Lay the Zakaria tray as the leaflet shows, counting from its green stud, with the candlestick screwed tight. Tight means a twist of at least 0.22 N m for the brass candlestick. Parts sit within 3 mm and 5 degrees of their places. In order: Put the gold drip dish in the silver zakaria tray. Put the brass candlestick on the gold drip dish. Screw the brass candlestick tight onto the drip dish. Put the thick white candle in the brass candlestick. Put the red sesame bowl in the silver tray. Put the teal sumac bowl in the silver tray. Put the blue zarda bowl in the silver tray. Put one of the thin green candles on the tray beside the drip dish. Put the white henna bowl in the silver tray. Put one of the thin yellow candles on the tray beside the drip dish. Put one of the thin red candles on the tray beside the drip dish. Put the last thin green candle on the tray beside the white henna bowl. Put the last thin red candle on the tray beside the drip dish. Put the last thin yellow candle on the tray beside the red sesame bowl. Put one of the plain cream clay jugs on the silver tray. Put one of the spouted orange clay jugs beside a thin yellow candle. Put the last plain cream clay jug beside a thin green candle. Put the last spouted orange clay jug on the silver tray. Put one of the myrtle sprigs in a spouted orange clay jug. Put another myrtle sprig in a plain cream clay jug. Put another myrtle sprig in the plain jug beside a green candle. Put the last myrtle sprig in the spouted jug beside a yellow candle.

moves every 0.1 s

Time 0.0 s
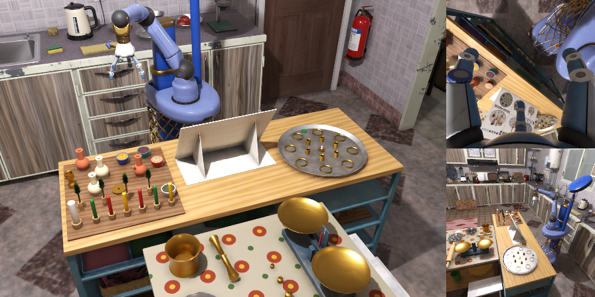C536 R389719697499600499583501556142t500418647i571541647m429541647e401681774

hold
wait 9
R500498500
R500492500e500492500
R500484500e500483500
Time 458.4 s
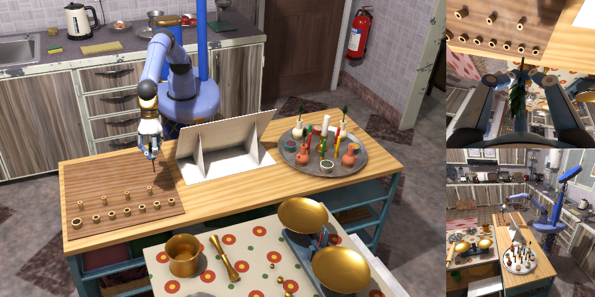C536 R434743569503595468600495495001t500491647i507504646m493504647e437670669

R546480505502498500500t500507496i493495496m509494495
R548486506502498500500m508494495
R550489506503497500500
R549490505503497500500i493495496
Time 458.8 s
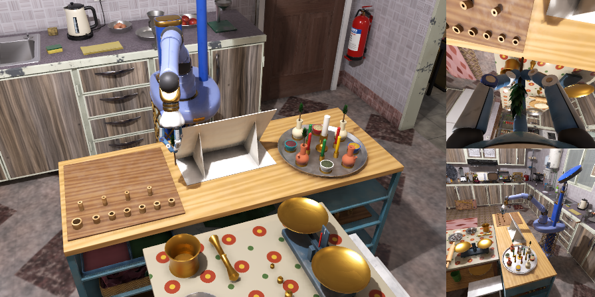C536 R455737571504596471600496499001t500491647i507504646m493504647e446668670

R548490505502498500500
R545491505502498500500
R537493505
R528495503501499500500
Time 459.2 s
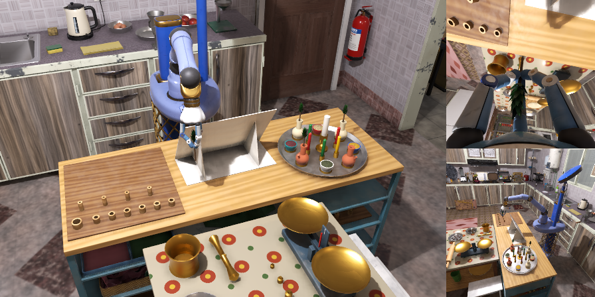C536 R473734573504596474600496501001t500491647i507504646m493504647e454669670

R515497502501499500500
hold
hold
hold
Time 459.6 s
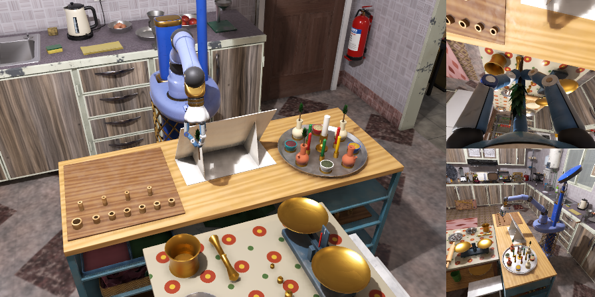C536 R475733573504597475600496501001t500491647i507504646m493504647e456670669

hold
B500503500
B500507500
B500513500
B500518500
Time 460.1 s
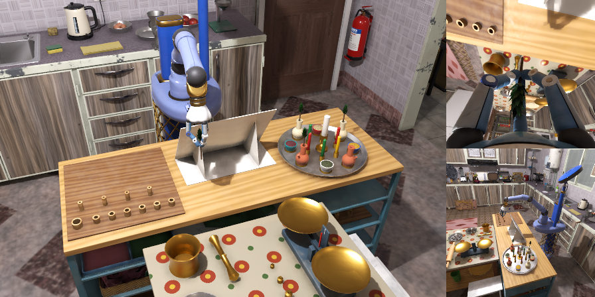C536 R478733574504597475600496501001t500491647i507504646m493504647e459670670

B500523500
B500529500
B500533500
Ri494494496m508495496 B500537500
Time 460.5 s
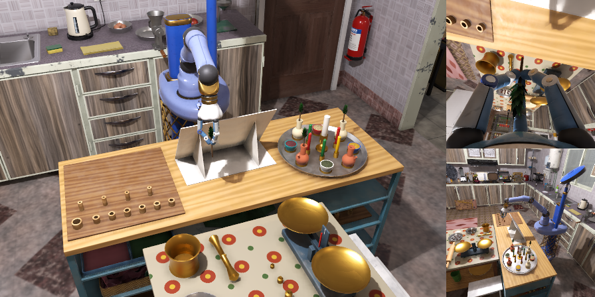C536 R490733578504597475600496501001t500491647i507504646m493504647e470670674

B500542500
B500546500
B500549500
B500551500
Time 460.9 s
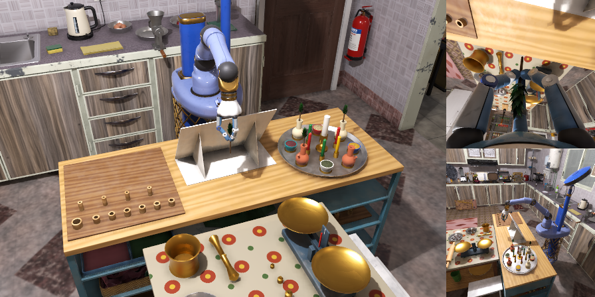C536 R508733585504597475600496502001t500491647i508504646m493504647e488670681

B499554500
B499557500
B500558500
B500557500
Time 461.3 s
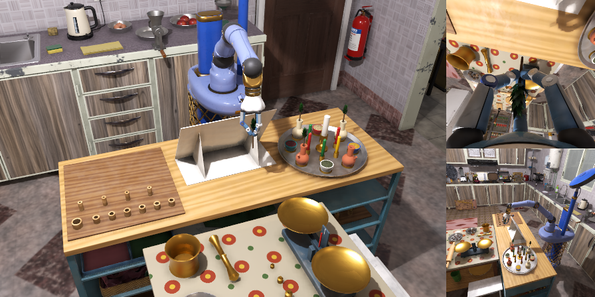C536 R531733593504597474600496502001t500491647i508504646m493504647e511670689

B500558500
B500559500
B500559500
B500557500
